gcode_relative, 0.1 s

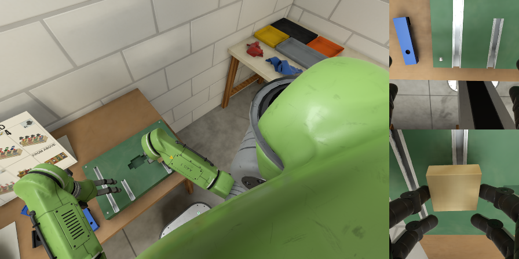R 421 -98 102, 34 -3 -94, 1 100 -3, 47, tips 18 -30 147, 18 32 147, -18 27 146, -18 -27 146. L 371 180 159, 1 0 -100, 0 -100 0, 126, tips 18 74 147, 18 -74 147, -18 -74 147, -18 74 147. Base. Camera 83 -42 815, 40 -31 -86, -61 -79 0

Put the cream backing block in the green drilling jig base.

T1 G91 G1 X13.4 Y21.2 Z-3.4 A-0.2 B-0.2 C-0.1 S31.0
T1 M100 (thumb) 0.0 1.0 0.0
T1 M100 (index) 0.0 -2.0 -1.0
T1 M100 (middle) 0.0 -1.8 -1.0
T1 M100 (ring) 0.0 1.5 -1.0
T2 G91 G1 X-0.3 Y0.8 Z-0.9
